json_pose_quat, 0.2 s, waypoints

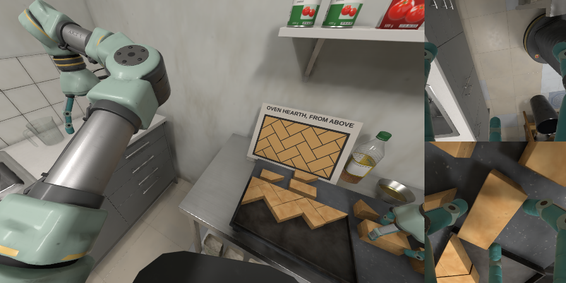R 366 -497 113, 7 -3 -100, -93 35 -7, 76, tips 0 -46 147, 40 23 147, -40 23 147. L 485 433 380, 0 0 -100, 0 -100 0, 142, tips 0 82 147, 71 -41 147, -71 -41 147. Base. Camera 111 10 630, 77 11 -63, 14 -99 0
{"right": {"position": [0.366, -0.497, 0.113], "rotation": [0.019, -0.569, 0.821, -0.031], "gripper": 0.076, "thumb": [0.000, -0.046, 0.147], "index": [0.040, 0.023, 0.147], "middle": [-0.040, 0.023, 0.147]}, "left": {"position": [0.485, 0.433, 0.380], "rotation": [0.000, -1.000, 0.000, 0.001], "gripper": 0.142, "thumb": [0.000, 0.082, 0.147], "index": [0.071, -0.041, 0.147], "middle": [-0.071, -0.041, 0.147]}, "base": [0.000, 0.000, 0.000]}

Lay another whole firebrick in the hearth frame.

{"right": {"position": [0.365, -0.497, 0.105], "gripper": 0.075, "middle": [-0.039, 0.023, 0.147]}}
